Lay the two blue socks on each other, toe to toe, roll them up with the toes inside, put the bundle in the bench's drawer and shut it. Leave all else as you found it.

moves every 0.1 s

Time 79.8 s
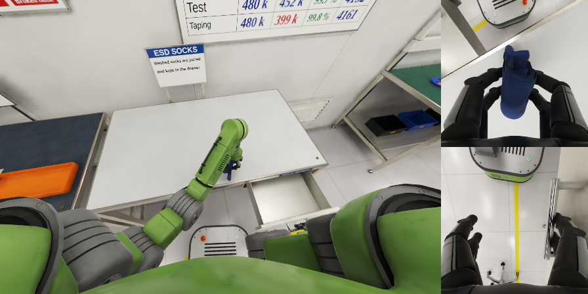C557 R611719253483598496479500598126t518429647i518571647m482571646r482429647e548637244 L516661331499600500405499531024t518523647i518484647m482481647r482518648e473625272

L552503483501507497500
L550504481501506496500
Re501495500 L549504478502506495500
L548505475502506495500
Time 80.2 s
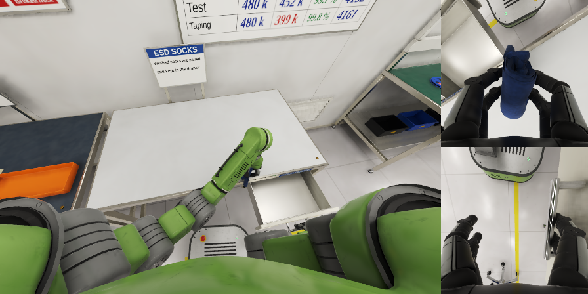C557 R610719253483598496479500598126t518429647i518571647m482571646r482429647e548636244 L538663322503600502408502540024t518523647i518484647m482481647r482518648e483627272

L546505472502506495500
L546506470501505495500
L545506469501505494500
L544507469502506494500
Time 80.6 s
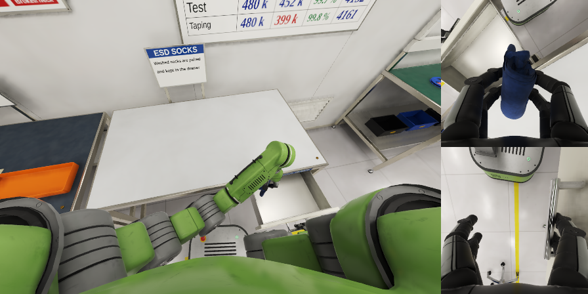C557 R610719253483598496479500598126t518429647i518571647m482571646r482429647e548636244 L558666310509600503412507547024t518523647i518484647m482481647r482518648e490628268

L543509470502506495500
L542513471501506495500
Rm500499501 L537523475501505495500
L530534479501503495500
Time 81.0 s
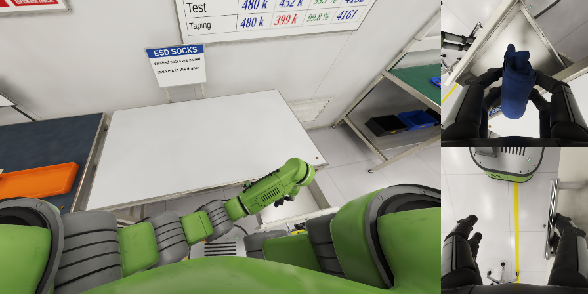C557 R610719253483598496479500598126t518429647i518571647m482572646r482429647e547636245 L575674299514599504416510554023t518523647i518484647m482481647r482517648e497628264

L519541487
L510546494
L504549498
L501550500
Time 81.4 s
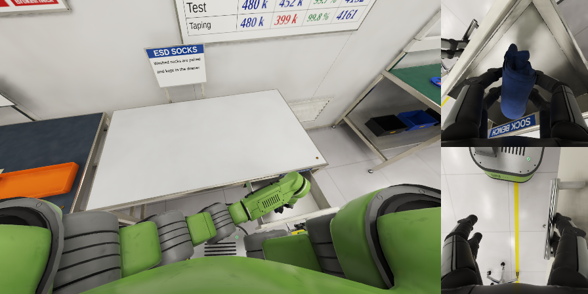C557 R610719253483598496479500598126t518429647i518571647m482572647r482429647e548636245 L580694296516599504417511554023t518523647i518484647m482481647r482517648e499629262

L500549501
L500548501
Rm500498501 L499543501
Rm500498500 L499535501
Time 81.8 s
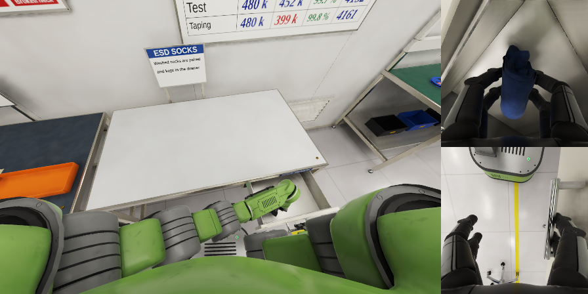C557 R610719253483598496479500598126t518429647i518571647m482572647r482429647e547636245 L580713297516599504417511554023t518523647i518484647m482481647r482517648e503626264

L499530501e515488507
Rm500498500 L498525500501500499500e515488507
L497515500
hold
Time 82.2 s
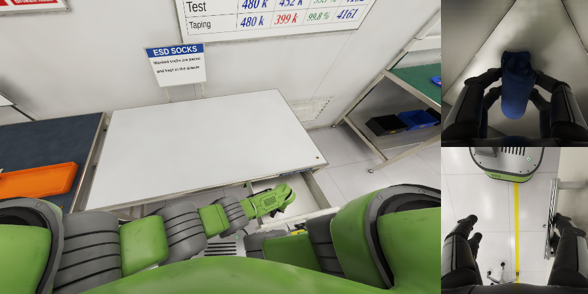C557 R610718253483598496479500598126t518429647i518571647m482571646r482429647e547636244 L580721296516599504417512554023t518523647i518484647m482481647r482517648e508620266

hold
hold
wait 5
Lt500502500i500498500m500500499r500500499
Lt500513501i500484502m500487501r500514501
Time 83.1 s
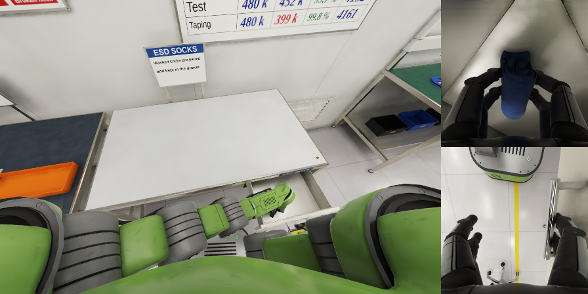C557 R610718253483598496479500598126t518429647i518571647m482571646r482429647e547636244 L580721297517598504417512554024t518523647i518484647m482481647r482518648e508621266

Lt500525500i500469501m500472500r500530500
Rm500500501 Lt500526499i500467499m500469499r500532499
L499498499t500517499i500477498r500524498
Lr500512498
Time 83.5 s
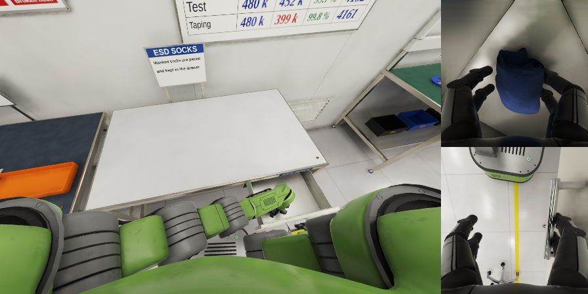C557 R610718253483598496479500598126t518429647i518571647m482572647r482429647e547636244 L579721297517598504417512554083t518551647i518451647m482452647r482549647e508621266

Lr500504499
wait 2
Rm500498501
hold
Rm500497500
hold
Rm500497500
hold
L500499500
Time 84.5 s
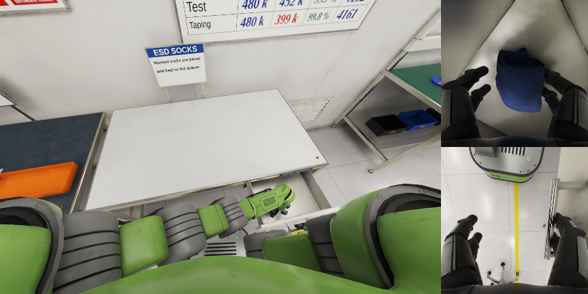C557 R610718253483598496479500598126t518429647i518571647m482570647r482429647e547636244 L579721297517598504417512554089t518553647i518448646m482448646r482553646e507621266

hold
hold
Rm500500501 L499498499
hold
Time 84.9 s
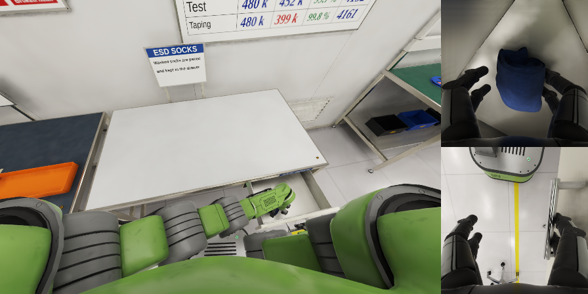C557 R610718253483598496479500598126t518429647i518571647m482571647r482429647e547636244 L580721297517598504417512554089t518553647i518448646m482448646r482553646e508621266

hold
hold
Rm500498500 L500493500
L500482500
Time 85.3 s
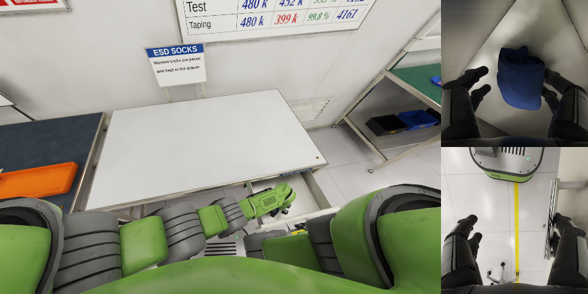C557 R610718253483598496479500598126t518429647i518571647m482571647r482429647e547636244 L580719297517598504417512554089t518553647i518448646m482448646r482553646e507621266

L499473499
L498469499
L499464499
L499456499
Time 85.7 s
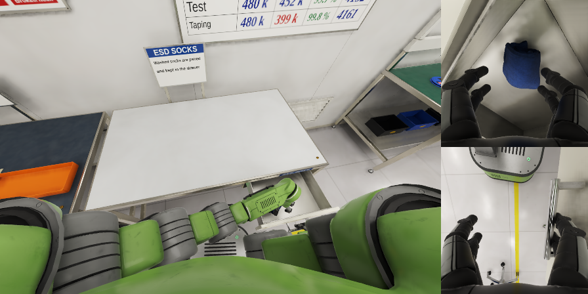C557 R610718253483598496479500598126t518429647i518571647m482571646r482429647e547636245 L580705297517598505417512554089t518553647i518448646m482448646r482553646e500628263

L500450499
L500448499
L496449500
L490451500
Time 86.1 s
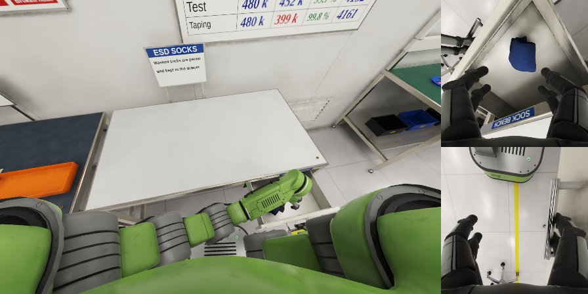C557 R610718253483598496479500598126t518429647i518571647m482571646r482429647e547636245 L579686297518598505417512554089t518553647i518447646m482448646r482553646e498629262

L478458502499498503500
L465469505498494505500
Rm500500501 L455481507497491506500
L451489507497491507500
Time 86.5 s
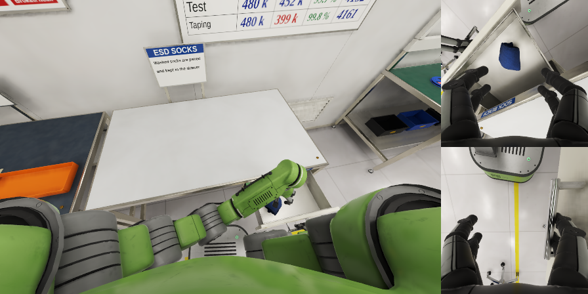C557 R610718253483598496479500598126t518429647i518571647m482572647r482429647e547636245 L564672299512599503412509546089t518553647i518447646m482447646r482553646e492631262

L450493507498491507500
L450495507498491507500
Rm500498500 L449495507498492507500
L449495507498492506500
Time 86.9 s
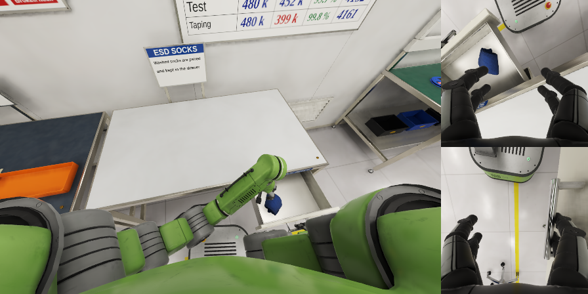C557 R610718253483598496479500598126t518429647i518571647m482571647r482429647e548636245 L543669302504600502406503535089t518553647i518447646m482447646r482553646e482634261

Rm500498500 L460496506498493505500
L479498503
hold
hold
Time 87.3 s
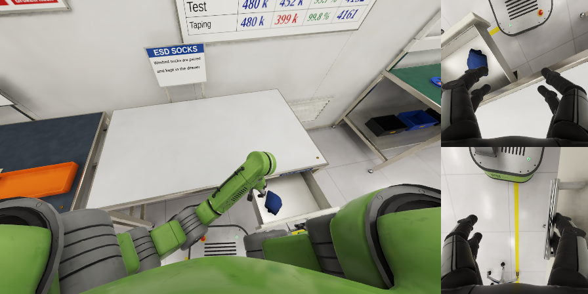C557 R611718253483598496479500598126t518429647i518571647m482571647r482429647e548636245 L535669303501600500405501531089t518553647i518447646m482447646r482553646e477633260

L500500499500500501500
hold
hold
hold
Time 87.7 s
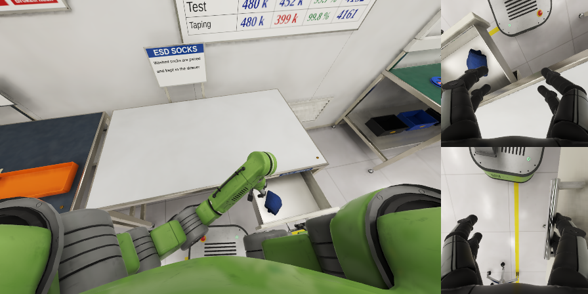C557 R610718253483598496479500598126t518429647i518571647m482571646r482429647e548636245 L535669303500600500405500531089t518553647i518447646m482447646r482553646e477633260

hold
L498500500
hold
hold
hold
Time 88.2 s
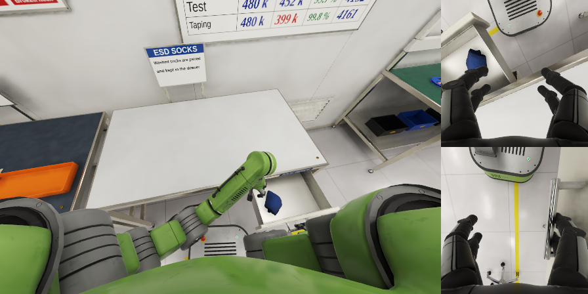C557 R610718253483598496479500598126t518429647i518571647m482571646r482429647e548636245 L535669303500600500405500531089t518553647i518447646m482447646r482553646e477633260

R497499510
R495499521
R493499532m500500501
R491500540m500501500
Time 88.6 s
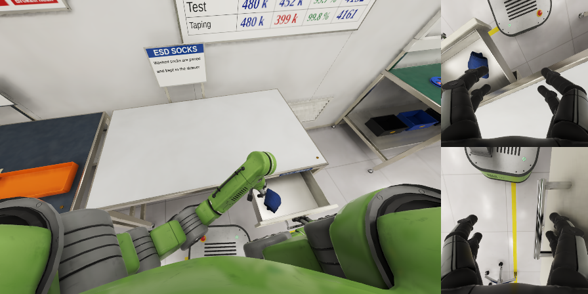C557 R608718263483598496479500598123t518429647i518568648m482568648r482429647e548636244 L535669303500600500405500531089t518553647i518447646m482447646r482553646e477633260

R490500545m500504499
R490499545i500504498m500504498
R490499544
R490499544i500504498m500505498
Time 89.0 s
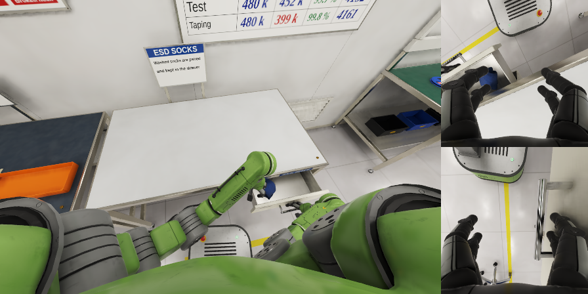C557 R604718282483598495479501598124t518429647i518569647m482569647r482429647e551637245 L535669303500600500405500531089t518553647i518447646m482447646r482553646e477633260

R490499544i500504498m500505498
R490499543i500505498
R490498543m500505498
R490498542
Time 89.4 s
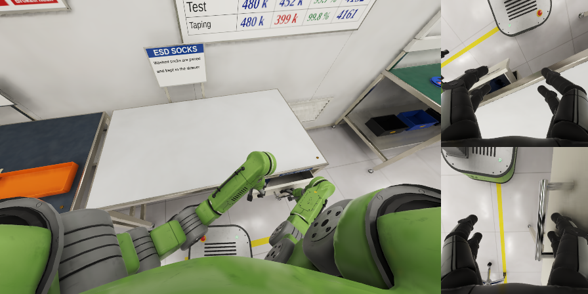C557 R601718298483598495479501598125t518429647i518570647m482571647r482429647e556638250 L535669303500600500405500531089t518553647i518447646m482447646r482553646e477633260

R493498534
R495499524
R496499518
R496499515
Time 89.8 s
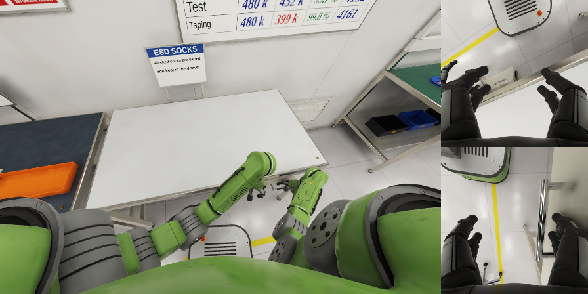C557 R598718310483598496479500598126t518429647i518572646m482572646r482429647e560638255 L535669303500600500405500531089t518553647i518447646m482447646r482553646e477633260

R497499510m500503499
R499498502
R500497494i500501500m500501500e498497497
R501494490i500500501e497496494 Le500500500
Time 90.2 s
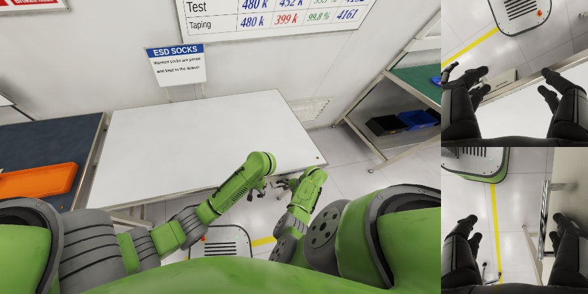C557 R598718311483598496479500598126t518429647i518574646m482574646r482429647e560638256 L535669303500600500405500531089t518553647i518447646m482447646r482553646e477633259

R502483490i500498501m500498501
R502472492 L499499499
R504463493
R508461492
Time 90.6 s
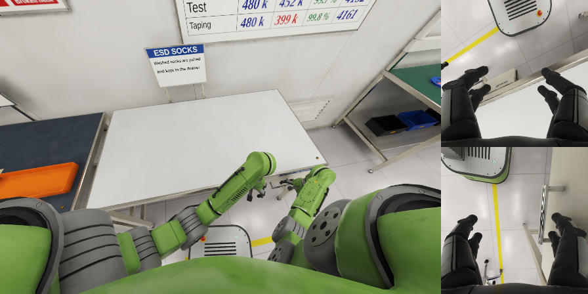C557 R599708308483598497479499598126t518429647i518571647m482572647r482429647e558636253 L535669303500600500405500531089t518553647i518447646m482447646r482553646e477634260

R513459490m500499500
R515459489
R517459488
R516461488
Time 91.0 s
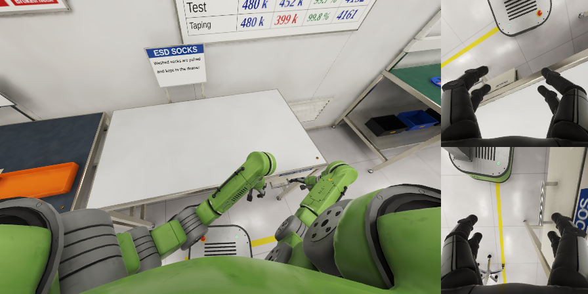C557 R607689303483599497479499598126t518429647i518571647m482571647r482429647e560631253 L535669303500600500405500531089t518553647i518447646m482447646r482553646e477634260

R510474492
Re503492502 Le500501500
hold
hold
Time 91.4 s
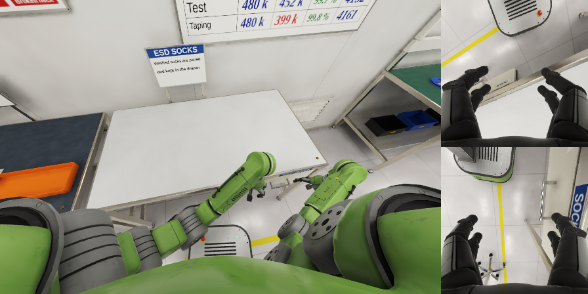C557 R608685302483598497479500598126t518429647i518571647m482571647r482429647e561627254 L535670303500600500405500531089t518553647i518447646m482447646r482553646e477634260

hold
hold
hold
hold
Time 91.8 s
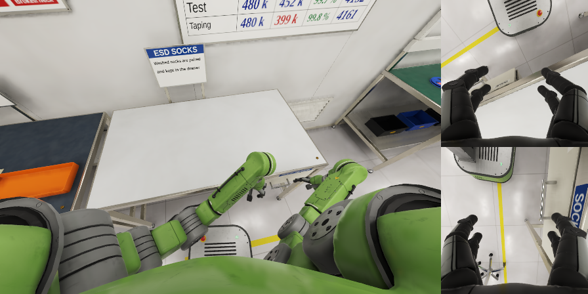C557 R608685302483598496479500598126t518429647i518571647m482571647r482429647e561627254 L535670303500600500405500531089t518553647i518447646m482447646r482553646e477634260

R499499499
hold
hold
hold
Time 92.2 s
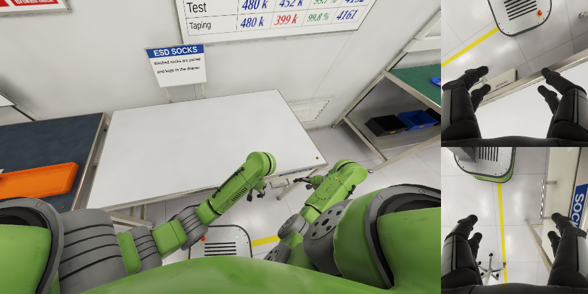C557 R608685302483598496479500598126t518429647i518571647m482571647r482429647e561627254 L535670303500600500405500531089t518553647i518447646m482447646r482553646e477634260

done
